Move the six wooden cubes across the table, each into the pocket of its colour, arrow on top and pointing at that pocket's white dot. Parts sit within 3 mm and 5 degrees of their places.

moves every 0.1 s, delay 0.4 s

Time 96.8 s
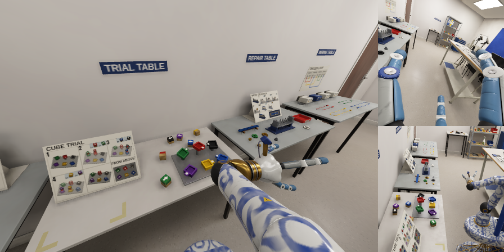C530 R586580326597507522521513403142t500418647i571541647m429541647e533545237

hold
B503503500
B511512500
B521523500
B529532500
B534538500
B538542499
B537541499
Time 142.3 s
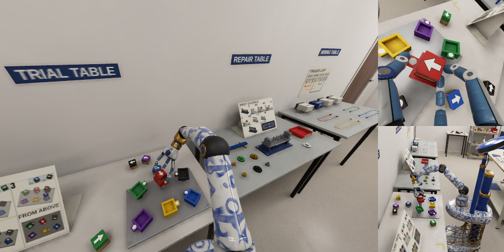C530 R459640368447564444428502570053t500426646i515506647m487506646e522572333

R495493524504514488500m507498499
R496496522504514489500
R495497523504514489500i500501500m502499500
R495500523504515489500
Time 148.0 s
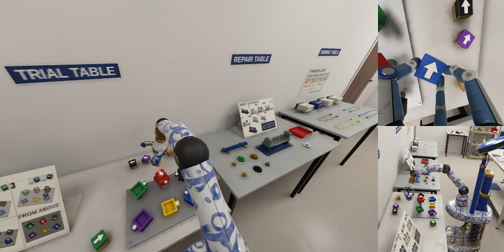C530 R450639395473595512514491599036t500448646i512505646m488505646e503562316

R531469473505507496500
R536477469504508496500
R539486467502508497500
R541491466502507499500
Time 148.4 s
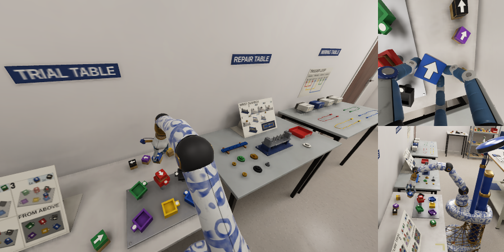C530 R455629391477596518519487597036t500448646i512505646m488505646e504557310

R541496466501507500500
R541500465499507501500
R541505467498506502500
R542509468497506503500
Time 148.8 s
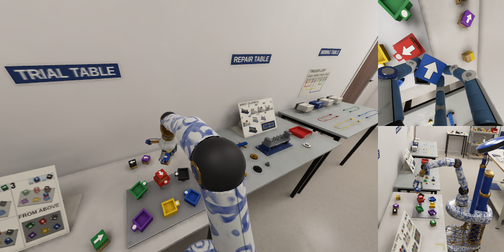C530 R470620379482595526529480593036t500448646i512505646m488505646e514546293

R540515469496506504500
R537522470495506505500
R532531475494505506500
R526538480493505507500
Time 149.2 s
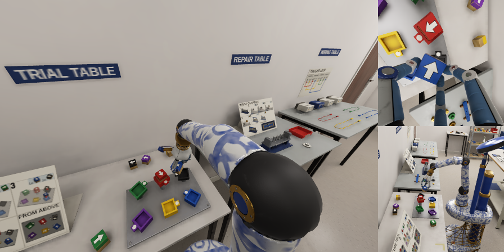C530 R488621364482594528539481590036t500448646i512505646m488505646e527540276

R517537488494504506500
R510532494495503504500
R504524497
R502516499
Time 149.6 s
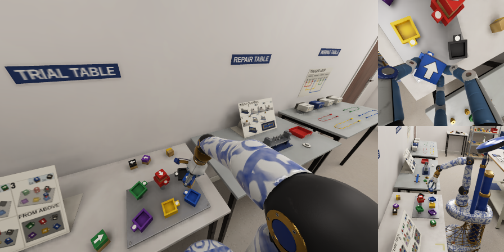C530 R503632353476594523547491588036t500448646i512505646m488505646e535540267

R501508499500500500500
R500504500
hold
hold
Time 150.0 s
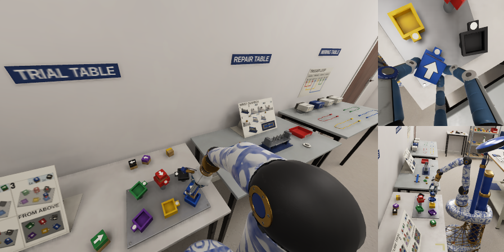C530 R507645350472594519551498586036t500448646i512505646m488505646e532540272

hold
R500507502499499500500
R501514504498498499500
R501513503498499499500
R500507501
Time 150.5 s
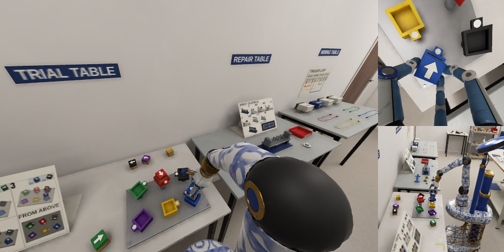C530 R507647350472594519551498586036t500448646i512505646m488505646e531540274

R500505499
R500506500
R500507500
R501506500
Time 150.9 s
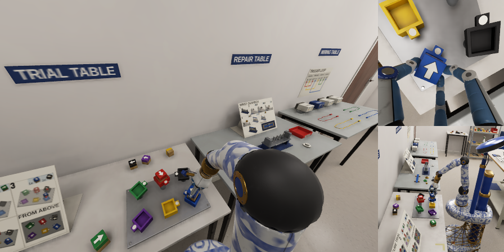C530 R507651351472595516549500587036t500448646i512505646m488505646e529540278

R501504500
R500502500
hold
hold
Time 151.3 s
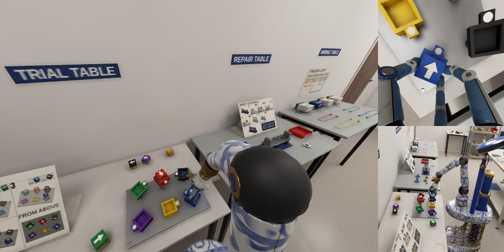C530 R507654351472595516550500587036t500448646i512505646m488505646e528541281

Rt500489500i504503500m496503500
Rt500482499i507504500m493504500
Rt500480497i508505500m492505499
Rt500489499i502502500m497502500
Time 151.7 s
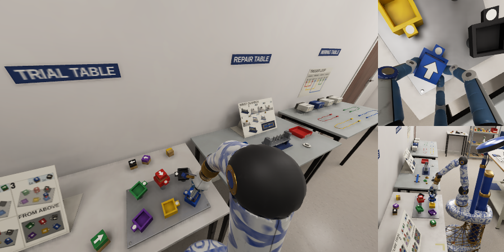C530 R507655351472595516550500587036t500448646i512505646m488505646e527541282

R500501500t500497501i498500500m502500500
Rt500501502
Rt500502502
Rt500502501m502500501
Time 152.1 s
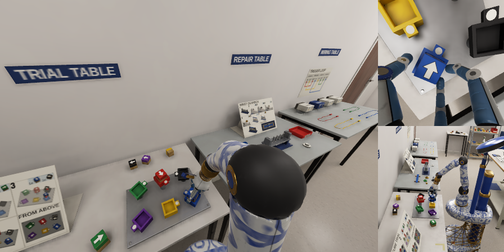C530 R507655351472595516550500587059t500429645i518509646m482509646e527541282

hold
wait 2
R502487501
R501474502
R487469495
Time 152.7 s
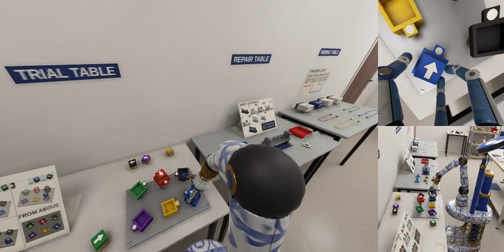C530 R507655351472595516550500587054t500430647i515509646m485509647e527541282

R470473487501501499500
R458481480502502499500
R452491476501503499500
R450498475500503500500
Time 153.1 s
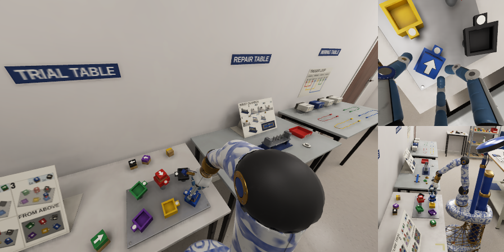C530 R507648351472595516550500587054t500430647i515509646m485509647e529540278

R449500475501502500500
R449502474501502500500
R450503474500502501500
R450504474500502502500
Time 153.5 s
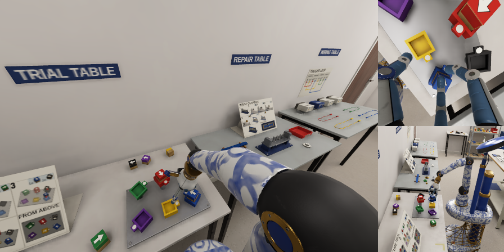C530 R489642342475595519553497585054t500430647i515509646m485509647e533540268

R450503474500502502500
R449504474499502501500
R449504474499502502500
R450505474499502502500
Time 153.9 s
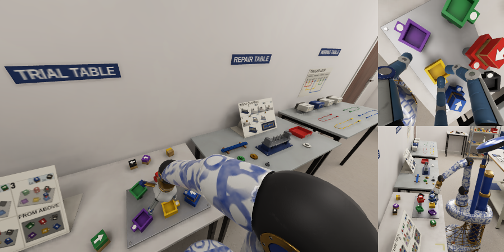C530 R467643331476595521555496583054t500430647i515509646m485509647e530540268

R450505474499502502500
R450505475499502502500
R452506476499502503500e468508507
R458508480
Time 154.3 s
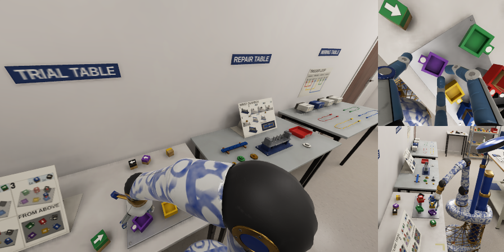C530 R446644319475594522558496581054t500430647i515509646m485509647e522540272

R468509486499501502500
R482509493
R493507498
R498504500
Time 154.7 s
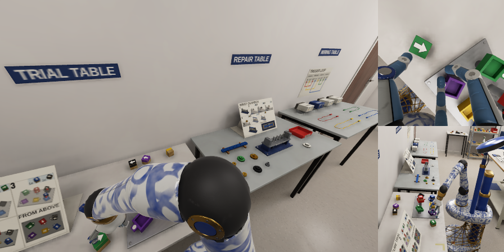C530 R425647308474594521561499579054t500430647i515509646m485509647e509543277

hold
hold
hold
hold
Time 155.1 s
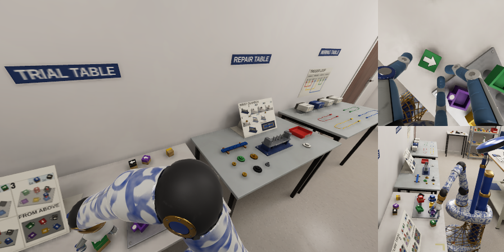C530 R418650305473594521562500579054t500430647i515509646m485509647e501546279

R500509500
R499518500500499500500
R496521501
R495519501500499500500
R496515501
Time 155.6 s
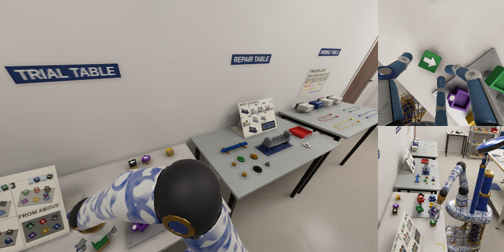C530 R418650305473594521561500579054t500430647i515509646m485509647e501546279

R498509501
R499504501
hold
hold
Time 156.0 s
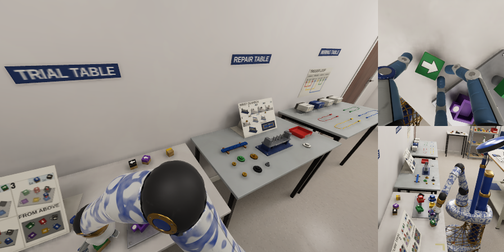C530 R416659305473594520560500580054t500430647i515509646m485509647e496549280

hold
Rt500518500i496498500m503498499
hold
Rt500515500i497499501m503498500
hold
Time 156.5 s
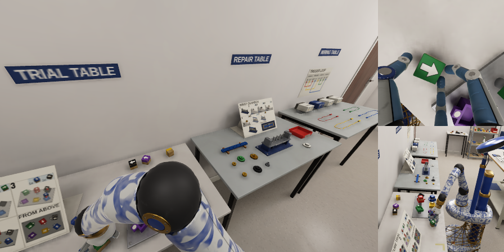C530 R416661306473594520560500580054t500430647i515509646m485509647e494550281

Rt500503499
Rt500504499
Rt500505498m501499499
Rt500505499i499499499
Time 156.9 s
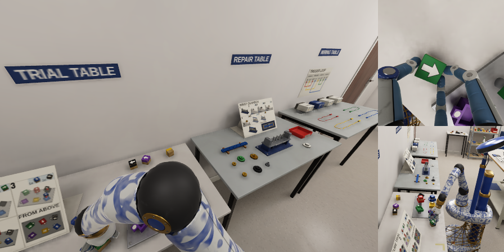C530 R416661306473594520560500580038t500448647i512507647m488507647e494550281

Ri499497498m501497498
Rt500504501i499496498
Rt500504502i499495498m500495498
hold
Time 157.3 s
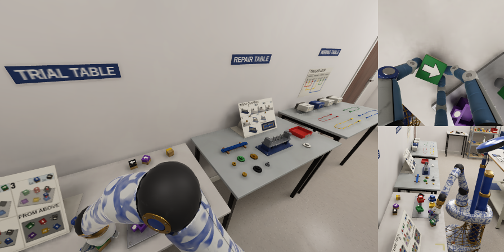C530 R416661306473594520560500580037t500450646i512508647m488508647e494550281

R500497500
R501487501
R503476506499500500500
R511469519497499500500
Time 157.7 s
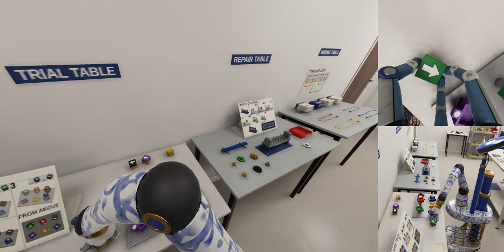C530 R416661306473594520560500580036t500449647i512506646m488506646e494550281

R517470530495498500500
R516478527496498500500
R510488517498499500500
R505495508
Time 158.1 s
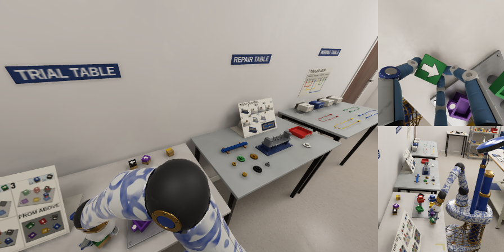C530 R417654308473594519560501580036t500449648i511506646m488506646e497548281

hold
hold
hold
R505496508
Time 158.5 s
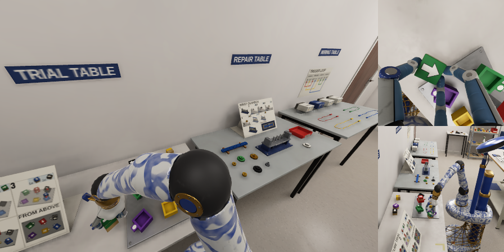C530 R422646317472595514558505581036t500449648i511506646m488506646e505545284

R510492518
R516488528500499499500
R519485533502499499500
R521484536506499501500
R521485535509499504500
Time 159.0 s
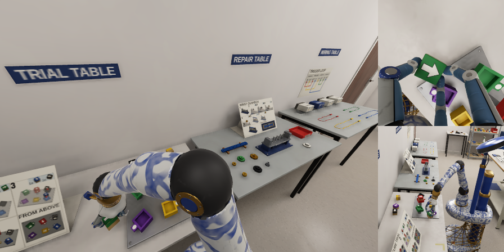C530 R423645319472595514558505581036t500449648i511506646m488506646e506545284

R520488533511499506500
R518491529513500506500
R514495524512500506500
R510500519509500505500
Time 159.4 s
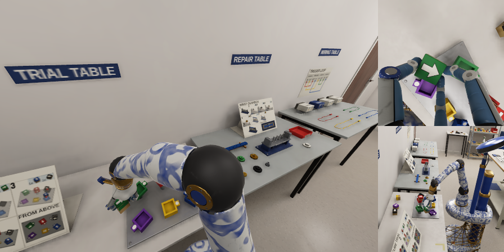C530 R431639332472594518557502582036t500449648i511506646m488506646e511544285

R507505514505500503500
R503507507
R500506503
R499504501
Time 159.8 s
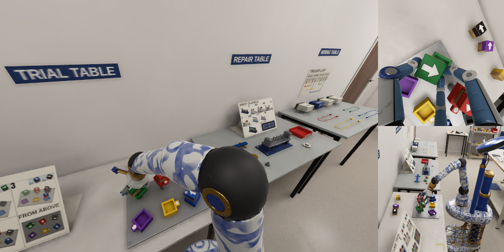C530 R438635346463587533557493582036t500449648i511506646m488506646e517542282

hold
hold
hold
R500506501501499500500
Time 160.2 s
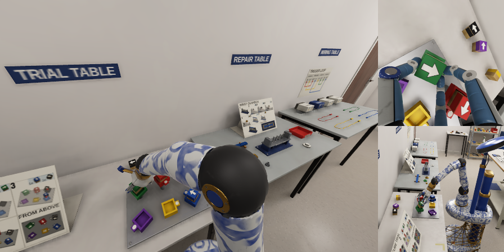C530 R439638350461585536557491582036t500449648i511506646m488506646e517542283

R500511501501499501500
R500510501501499501500
R501507501
R500506501
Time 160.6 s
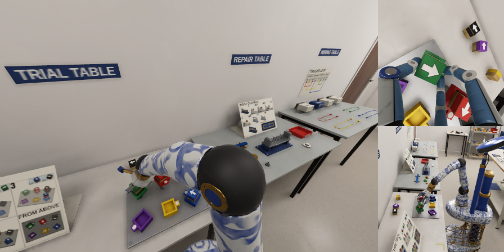C530 R439639350461584537557491582036t500449648i511506646m488506646e516542283

R499506502
R499506502
R500506502
R500504501
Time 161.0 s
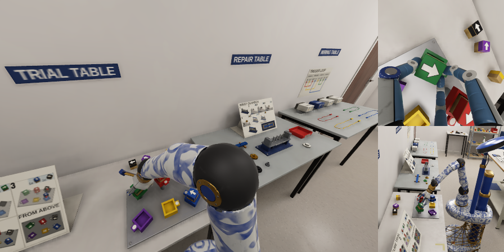C530 R439643351460584537556490583036t500449648i511506646m488506646e515543285

R500502500
R500501500
hold
hold
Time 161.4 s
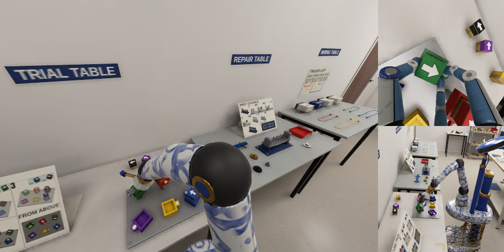C530 R439646351460584537556490582036t500449648i511506646m488506646e513544287

Rt500482499i505503500m494503500
Rt500475496i508505500m492505500
Rt500474495i508505500m493505499
Rt500488498i502502500m498502500
Rt500501502i498499501m502499501
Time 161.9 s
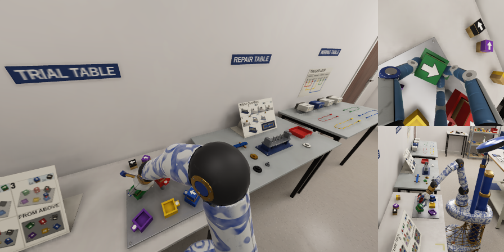C530 R439646351460584537556490582036t500448648i511506646m488506645e513544287

Rt500507503m504498502
Rt500507502i497499501
hold
Rm501500500
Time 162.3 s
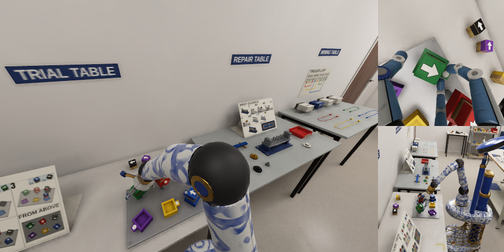C530 R439646351460584537556490582065t500421644i518510646m481510645e513544287

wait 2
R502487499
R504474500499500500500
R509462505497502497500
R513457513495504494500
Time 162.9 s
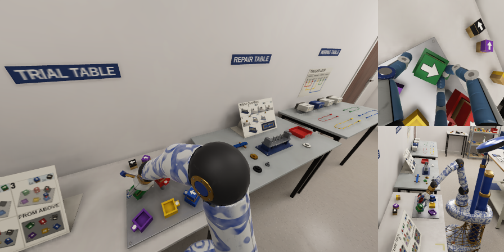C530 R439646351460584537556490582054t500429647i515509647m485509647e513544287

R517465526494505493500
R520478539493506493500
R521493547493506493500
R521502549495506494500
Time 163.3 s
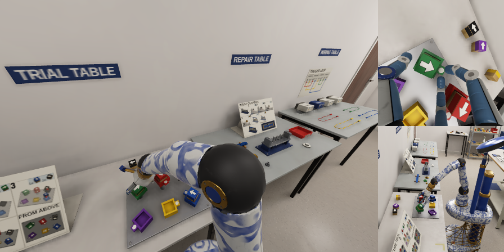C530 R441636352461585536556491582054t500429647i515509647m485509647e517542283

R520509550497506496500
R519514549498506497500
R519516548499506499500
R519517547500506500500
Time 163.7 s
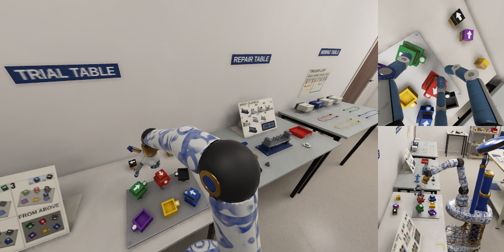C530 R449626367473591530562493578054t500429647i515509647m485509647e516544290

R519518547501506502500
R519519547502506503500
R519519547504506504500
R518518546505505506500
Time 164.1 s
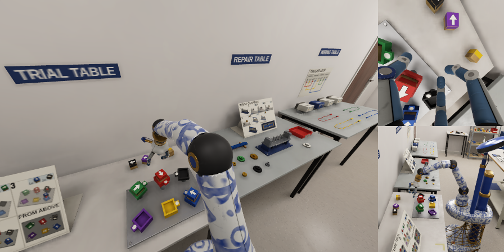C530 R457631388480594528568493573054t500429647i515509647m485509647e512551305

R518519546505505508500
R518520545506505508500
R514519538505504507500
R509516529504502505500
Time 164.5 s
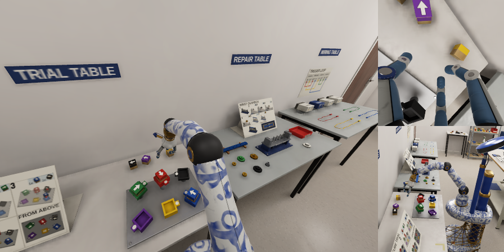C530 R465639409479593531574495567054t500429647i515509647m485509647e512560319

R503512517503501503500
R498508507
hold
hold
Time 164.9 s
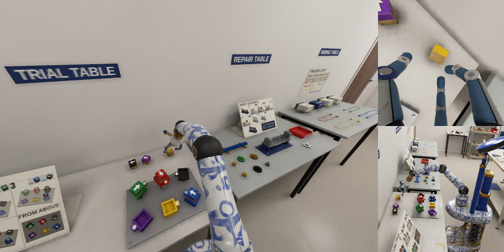C530 R471647428472588537579499561054t500429647i515509647m485509647e516571331

R500499500
hold
R499501501
R495507503
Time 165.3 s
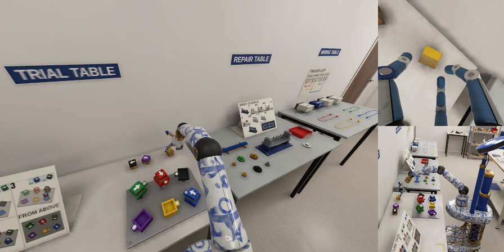C530 R472651432470587539580500560054t500429647i515509647m485509647e517575334

R491513505500499500500
R490517506
R492517506501499500500
R495514505
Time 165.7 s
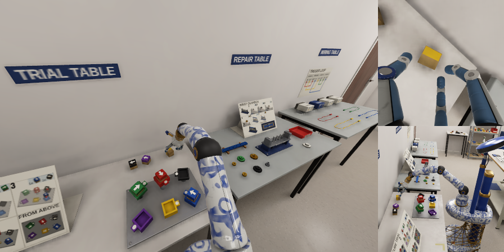C530 R471652433470587540580500560054t500429647i515509647m485509647e516575334

R497509503
R498504501
hold
hold
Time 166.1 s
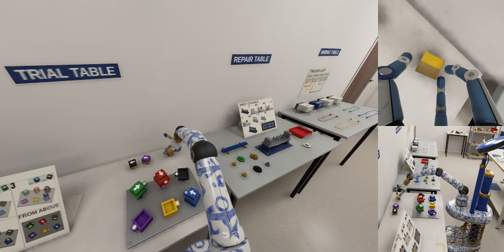C530 R468659435469587540579500562054t500429647i515509647m485509647e514581337

hold
Rt500518500i497498500m503498500
hold
Rt500515499
hold
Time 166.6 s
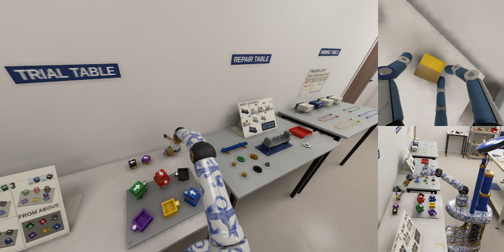C530 R467660436469586540579500562054t500429647i515509647m485509647e513583338

Rt500503500
Rt500504500m501499500
Rt500505500m502499499
Rt500506500i499499500
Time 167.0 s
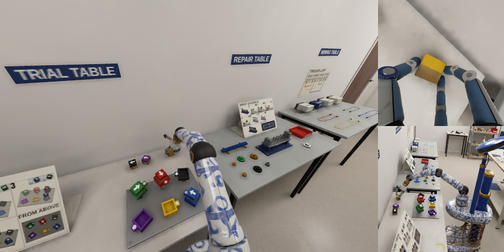C530 R467660436469586540579500562038t500447647i512507647m487507647e513583338

Ri499498499m503498498
Ri499497499m502496499
Rt500504499i499496498
Ri499495498m501494499
R500497500t500503499i498495498m501494498
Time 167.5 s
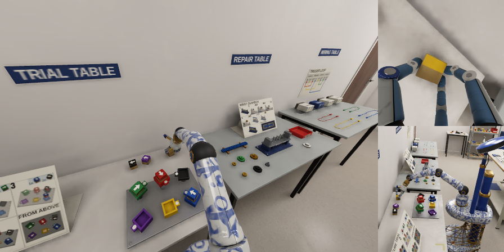C530 R467660436469586540579500562036t500450647i512508647m489508647e513583338

R500487500
R500474500
R500460500
R500454501
R500463501
